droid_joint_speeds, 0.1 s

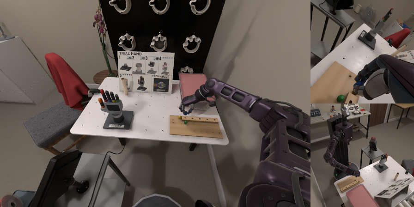R joints 64 62 -74 78 114 -64 -61, 493 -286 112, -8 2 -100, 39 92 -1, 9, tips 13 27 105, 20 46 106, 5 51 105, -8 35 50, -18 34 45. Torso joints 671. Base. Head -14 46. Camera 129 -22 613, 68 -16 -72, -24 -97 0

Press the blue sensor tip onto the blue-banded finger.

[0.37, -0.10, -0.19, 0.63, -0.61, 0.43, 1.57, 1.00, 0.000, 0.000, 0.000, 0.000, 0.000, 0.000, 0.000, 0.000, 0.000, 0.000, 0.000, 0.000, 0.000, 0.000, 0.000, 0.006, 0.000, 0.000, 0.00, 0.00, 0.00]
